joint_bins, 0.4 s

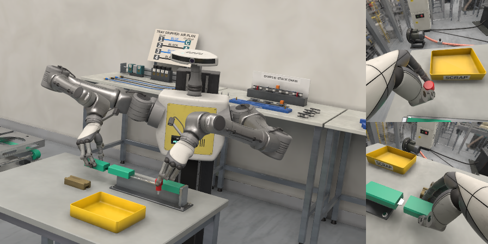R joints 82 98 -73 125 -106 57 -93, 540 -304 71, 15 35 -92, 91 -41 0, 32, tips 14 25 134, 26 73 135, 7 73 135, -11 45 62. L joints 83 36 -51 74 -112 68 -122, 740 -39 104, -2 -42 -91, -100 5 0, 10, tips 16 -33 134, 16 -69 135, 7 -49 67, -11 -47 60. Torso joints 548. Camera 2312 161 693, -97 -9 -24, -11 99 8

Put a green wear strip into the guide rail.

137 126 118 126 131 126 129 42 128 128 128 128 128 128 128 128 128 128 129 127 128 128 128 128 128 128 128 0 128 128 128 128 128 128 128 128 128 128 128 128 127
